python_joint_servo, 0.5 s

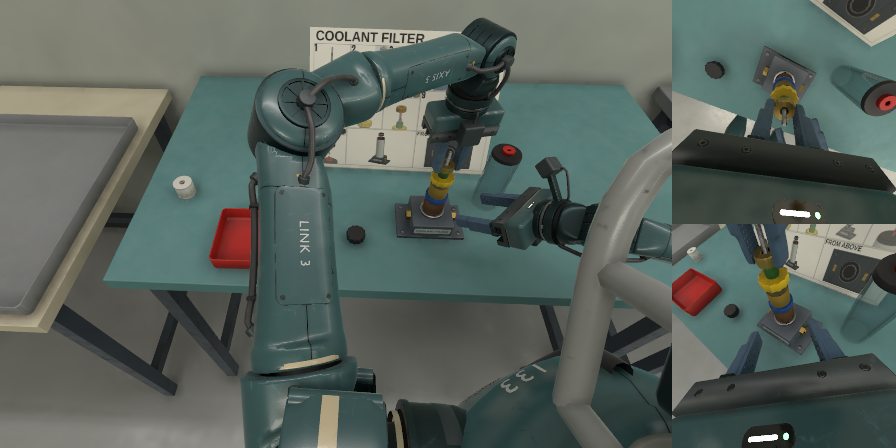R joints 71 44 -78 126 -137 52 44, 469 -18 966, 58 59 -56, 72 -70 1, 66. L joints 115 11 -111 70 -61 85 66, 525 40 1025, 0 0 -100, 23 -97 0, 27. Torso joints 348. Base. Camera 34 207 1483, 60 4 -80, 6 -100 0
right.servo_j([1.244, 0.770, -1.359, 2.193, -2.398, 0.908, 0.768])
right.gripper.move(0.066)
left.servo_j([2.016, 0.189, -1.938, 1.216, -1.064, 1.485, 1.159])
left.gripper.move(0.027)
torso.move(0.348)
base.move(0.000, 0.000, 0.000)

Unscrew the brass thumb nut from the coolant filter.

right.servo_j([1.246, 0.769, -1.358, 2.192, -2.394, 0.909, 0.767])
left.servo_j([2.099, 0.146, -2.091, 1.208, -0.921, 1.406, 2.217])
left.gripper.move(0.019)
torso.move(0.347)
